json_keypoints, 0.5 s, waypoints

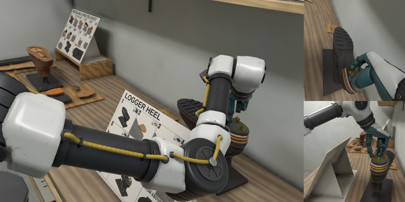R 496 -591 237, -1 -1 -100, 100 -6 -1, 21, tips 15 29 124, 24 64 125, 6 65 125, -10 41 62, -22 40 56. Base. Camera -270 -427 658, 89 9 -44, 12 -99 4
{"arm": {"points": [497.4, -590.2, 357.4, 476.0, -590.0, 237.6, 516.5, -592.7, 237.2], "thumb": [14.8, 28.7, 124.5], "index": [23.7, 63.9, 125.2], "middle": [6.2, 64.6, 125.3], "ring": [-9.8, 40.8, 62.1], "little": [-22.0, 39.9, 56.0]}, "base": [0.0, 0.0, 0.000]}

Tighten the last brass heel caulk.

{"arm": {"points": [498.3, -592.8, 357.8, 481.6, -604.4, 237.8, 514.9, -581.4, 237.8], "thumb": [15.0, 28.9, 124.5], "index": [23.7, 63.6, 125.3], "middle": [6.6, 64.8, 125.1], "ring": [-9.8, 41.0, 65.4], "little": [-21.0, 39.8, 58.4]}}
